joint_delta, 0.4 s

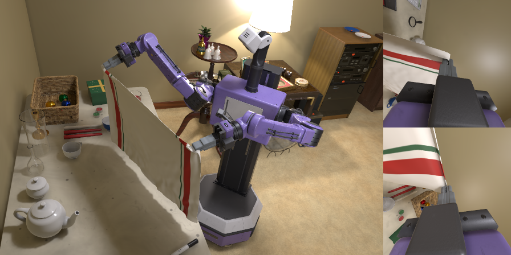R joints 107 -19 -123 105 144 -99 -113, 467 -563 467, 72 -53 -44, 39 -21 89, 2. L joints 114 23 91 61 89 40 -89, 733 22 465, 76 -60 -24, 25 -7 97, 2. Torso joints 602. Camera 1461 304 1119, -74 -31 -60, -46 88 10

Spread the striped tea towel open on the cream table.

R463569545376552628518498 L383334565269501232470498
